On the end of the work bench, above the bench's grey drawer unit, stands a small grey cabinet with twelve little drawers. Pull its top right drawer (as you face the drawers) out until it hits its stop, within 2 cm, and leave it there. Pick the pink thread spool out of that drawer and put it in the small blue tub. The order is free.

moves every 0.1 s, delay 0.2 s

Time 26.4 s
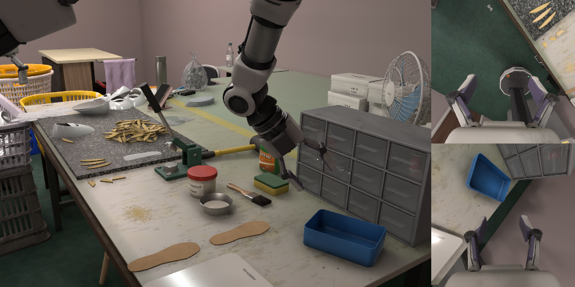C519 R553577436568574504574433492065e522470389 L349552541500600500597500477096e334455475

R530499507500496480496
R529499508500496480500
R529499508500496480495
R528499508500496480500
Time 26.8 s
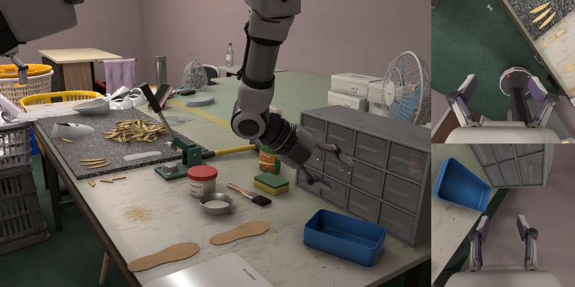C519 R565578439584554509554416496055e519475401 L349552540500600500597500477096e334455475

R528499508500495480496
R529499507500495480500
R528499507500496480496
R526499507500497481500
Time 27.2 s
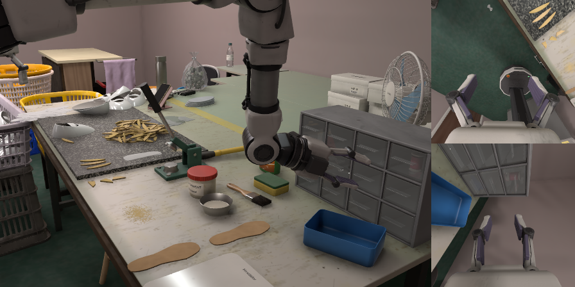C519 R577579443594530514530405499046e516486411 L349552541500600500597500477096e334455475

R523498506500497483500
R518498504500497486500
R512497502500498490500
hold
